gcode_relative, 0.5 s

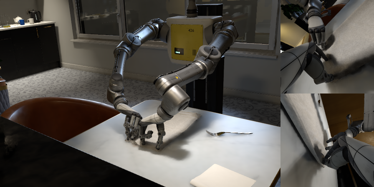R 828 138 18, 60 28 -75, -13 96 25, 0, tips 17 43 134, 18 59 135, 7 49 68, -11 47 60. L 827 244 16, 16 -1 -99, -8 100 -2, 33, tips 13 -17 134, 16 -84 135, 7 -47 77, -11 -43 71. Camera 1631 878 588, -72 -61 -33, -62 78 -6

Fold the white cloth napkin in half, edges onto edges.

T2 G91 G1 X-1.4 Y6.0 Z0.2 A0.0 B0.0 C0.0 S0.0
T2 M100 (thumb) 3.1 -27.6 -3.6
T2 M100 (index) 1.8 19.7 -3.5
T2 M100 (middle) 0.0 0.2 -2.3
T2 M100 (ring) 0.0 -0.3 -2.8
